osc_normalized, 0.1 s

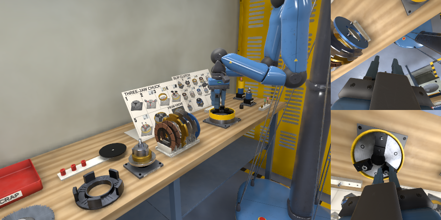R 393 -42 109, 0 0 -100, 3 100 0, 19. L 340 229 218, 1 0 -100, -93 -36 -1, 38. Base. Camera 166 1216 533, 40 -86 -33, -91 -40 -7

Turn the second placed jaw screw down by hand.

[0.000, 0.000, -0.003, -0.001, 0.001, 0.074, 0.60, 0.000, 0.000, 0.000, 0.000, 0.000, 0.000, 0.19, 0.000, 0.000, 0.000]
